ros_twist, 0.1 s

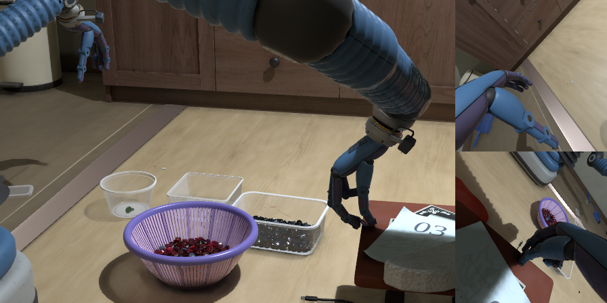R 406 -777 195, 1 -19 -98, -6 98 -19, 11, tips 15 31 144, 23 57 143, 6 57 142, -9 32 71. L 875 -30 312, -1 0 -100, -100 0 1, 116, tips 15 27 139, 23 -111 142, 6 -111 142, -11 -112 137. Camera -838 -897 781, 90 27 -35, 28 -96 -2

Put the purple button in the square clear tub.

right_twist: {linear: {x: -0.004, y: -0.006, z: 0.004}, angular: {x: 0.20, y: -0.05, z: 0.00}}
right_gripper: {position: 0.011}
right_thumb: {thumb_x: 0.000, thumb_y: 0.000, thumb_z: 0.000}
right_index: {index_x: 0.000, index_y: 0.000, index_z: 0.000}
right_middle: {middle_x: 0.000, middle_y: 0.000, middle_z: 0.000}
right_ring: {ring_x: 0.000, ring_y: 0.000, ring_z: 0.000}
left_twist: {linear: {x: 0.000, y: -0.001, z: 0.000}, angular: {x: 0.00, y: 0.00, z: 0.00}}
left_gripper: {position: 0.116}
left_thumb: {thumb_x: 0.000, thumb_y: 0.000, thumb_z: 0.000}
left_index: {index_x: 0.000, index_y: 0.000, index_z: 0.000}
left_middle: {middle_x: 0.000, middle_y: 0.000, middle_z: 0.000}
left_ring: {ring_x: 0.000, ring_y: 0.000, ring_z: 0.000}
